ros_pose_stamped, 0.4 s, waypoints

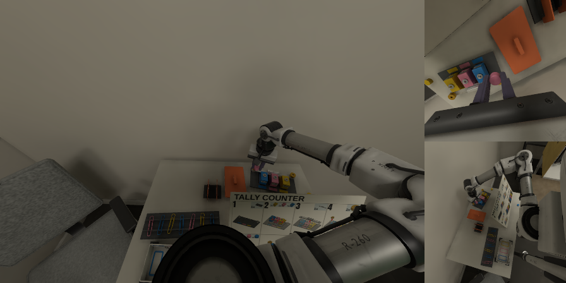R 647 -203 132, 1 1 -100, 34 94 1, 23. Base. Camera 251 2 695, 71 2 -71, 2 -100 0
pose: {position: {x: 0.6467, y: -0.2027, z: 0.1324}, orientation: {x: 0.174, y: 0.985, z: 0.003, w: 0.002}}
gripper: {position: 0.0229}
base: {forward: 0.0000, left: 0.0000, turn_left: 0.000}

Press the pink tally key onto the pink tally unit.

pose: {position: {x: 0.6393, y: -0.2827, z: 0.1247}, orientation: {x: 0.130, y: 0.992, z: 0.001, w: 0.003}}
gripper: {position: 0.0003}
base: {forward: -0.0001, left: 0.0000, turn_left: 0.000}
